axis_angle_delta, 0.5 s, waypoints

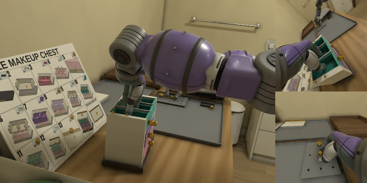R 650 -365 30, 20 51 -84, 93 -38 -1, 16, tips 15 25 124, 15 69 125, 6 43 74, -10 40 66. L 689 158 136, 12 1 -99, -7 100 0, 23, tips 15 -28 124, 21 -66 125, 4 -66 125, -13 -67 122. Base. Camera 499 814 426, 24 -92 -32, -95 -28 9

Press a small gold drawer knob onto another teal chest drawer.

right position: 0.0 0.0 -0.3; rotation: 0.12 -0.50 -0.85 0.1; gripper: 1.5; thumb: 0.0 0.1 0.0; index: 0.0 0.0 0.0; middle: 0.0 0.0 0.0; ring: 0.0 0.0 0.0
left position: 0.0 0.0 0.0; gripper: 2.3; thumb: 0.0 0.0 0.0; index: 0.0 0.0 0.0; middle: 0.0 0.0 0.0; ring: 0.0 0.0 0.0
base: 0.0 0.0 0.0
